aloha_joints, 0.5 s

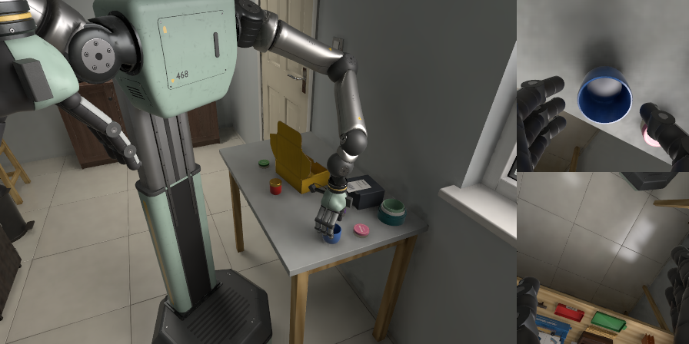R joints -4 132 15 110 -82 42 30, 411 -440 606, 0 0 -100, 0 100 0, 126, tips 0 -75 145, 23 74 147, 0 74 147, -23 74 147. L joints 58 44 -100 93 -58 -24 43, 427 245 70, 0 0 -100, 2 100 0, 76, tips 0 48 145, 23 -46 146, 0 -46 147, -23 -46 147. Torso joints 906. Base. Camera 770 -519 788, -56 64 -53, 77 64 -3
[1.017, 0.772, -1.744, 1.623, -1.008, -0.414, 0.742, 0.60, 0.000, 0.048, 0.145, 0.023, -0.046, 0.146, 0.000, -0.046, 0.147, -0.023, -0.046, 0.147, -0.067, 2.297, 0.262, 1.914, -1.433, 0.731, 0.521, 1.00, 0.000, -0.075, 0.145, 0.023, 0.074, 0.147, 0.000, 0.074, 0.147, -0.023, 0.074, 0.147, 0.906, 0.000, 0.000, 0.000]

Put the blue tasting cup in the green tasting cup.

[0.986, 0.749, -1.751, 1.566, -0.961, -0.414, 0.703, 0.48, 0.000, 0.040, 0.145, 0.023, -0.037, 0.146, 0.000, -0.037, 0.147, -0.023, -0.036, 0.147, -0.067, 2.296, 0.262, 1.914, -1.433, 0.730, 0.521, 1.00, 0.000, -0.075, 0.145, 0.023, 0.074, 0.147, 0.000, 0.074, 0.147, -0.023, 0.074, 0.147, 0.907, 0.000, 0.000, 0.000]
